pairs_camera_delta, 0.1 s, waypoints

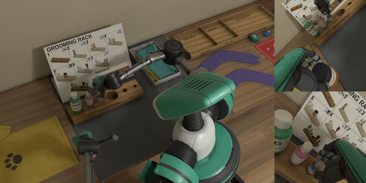R -186 8 1494, -9 62 78, -54 -69 48, 24, tips 15 27 124, 21 66 125, 4 66 125, -12 66 121, -27 68 109. L -199 237 1266, -2 63 77, 38 72 -58, 50, tips 15 -17 124, 21 -81 125, 4 -82 125, -12 -75 122, -28 -77 110. Base. Camera 1272, 3 -63 -77

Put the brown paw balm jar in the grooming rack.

R: position x=+4 y=-17 z=-18 rotation rx=-0.7 ry=-0.2 rz=+0.1 grip=+11 thumb thumb_x=+0 thumb_y=-6 thumb_z=+0 index index_x=+0 index_y=+6 index_z=+0 middle middle_x=+0 middle_y=+5 middle_z=+0 ring ring_x=+0 ring_y=+6 ring_z=+0 little little_x=+0 little_y=+7 little_z=+0 | L: position x=+0 y=+0 z=+0 rotation rx=+0.0 ry=+0.1 rz=+0.4 grip=-14 thumb thumb_x=+1 thumb_y=-25 thumb_z=-6 index index_x=-2 index_y=+15 index_z=-2 middle middle_x=+0 middle_y=+10 middle_z=-2 ring ring_x=+0 ring_y=+1 ring_z=+0 little little_x=+0 little_y=+0 little_z=+0
